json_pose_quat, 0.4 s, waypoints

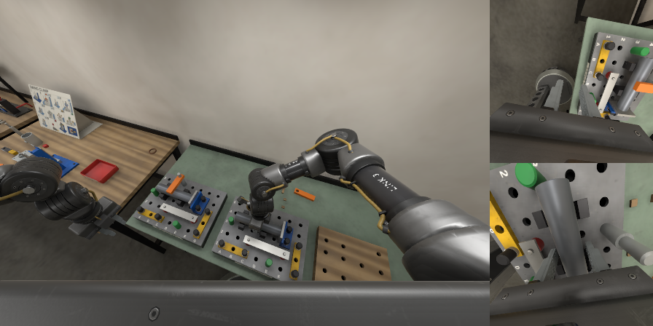R 368 -55 93, 0 0 -100, 94 -35 0, 53. L 310 449 227, 0 0 -100, 91 -42 0, 32. Base. Head 0 51. Camera 126 0 812, 63 0 -78, 0 -100 0
{"right": {"position": [0.368, -0.055, 0.093], "rotation": [0.002, 0.822, 0.570, -0.001], "gripper": 0.053}, "left": {"position": [0.310, 0.449, 0.227], "rotation": [0.001, 0.842, 0.539, 0.000], "gripper": 0.032}, "base": [0.000, 0.000, 0.000], "head": [0.001, 0.892]}

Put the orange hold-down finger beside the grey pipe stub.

{"right": {"position": [0.371, -0.060, 0.132]}}
